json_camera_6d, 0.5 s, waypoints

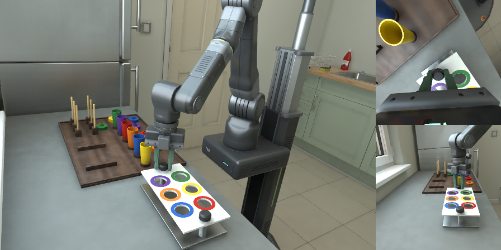R -75 123 850, -9 92 39, 99 11 -1, 29. Base. Camera 523, 9 -92 -39
{"arm": {"position": [-0.075, 0.123, 0.850], "rotation": [0.056, -0.384, 0.922, 0.994, 0.109, -0.015], "gripper": 0.029}, "base": [0.000, 0.000, 0.000]}

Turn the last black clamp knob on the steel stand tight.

{"arm": {"position": [-0.075, 0.123, 0.850], "rotation": [0.309, -0.344, 0.887, 0.946, 0.203, -0.251], "gripper": 0.044}, "base": [0.000, 0.000, 0.000]}
